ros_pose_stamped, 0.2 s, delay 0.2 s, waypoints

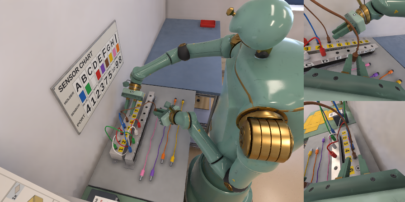R 577 -29 103, 7 80 -60, 100 -9 0, 24. L 424 -49 115, 78 -46 -43, -51 -86 0, 14. Base. Camera 269 549 836, 20 -67 -72, -97 -24 -5
right_pose: {position: {x: 0.5767, y: -0.0286, z: 0.1027}, orientation: {x: -0.659, y: -0.603, z: -0.333, w: 0.302}}
right_gripper: {position: 0.0244}
left_pose: {position: {x: 0.4236, y: -0.0491, z: 0.1147}, orientation: {x: 0.815, y: -0.222, z: 0.517, w: 0.139}}
left_gripper: {position: 0.0144}
base: {forward: 0.0000, left: 0.0000, turn_left: 0.000}

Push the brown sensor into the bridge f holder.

right_pose: {position: {x: 0.5709, y: -0.0668, z: 0.1205}, orientation: {x: -0.683, y: -0.637, z: -0.265, w: 0.240}}
left_pose: {position: {x: 0.4235, y: -0.0492, z: 0.1148}, orientation: {x: 0.814, y: -0.226, z: 0.517, w: 0.141}}
left_gripper: {position: 0.0003}
base: {forward: -0.0003, left: 0.0005, turn_left: 0.000}
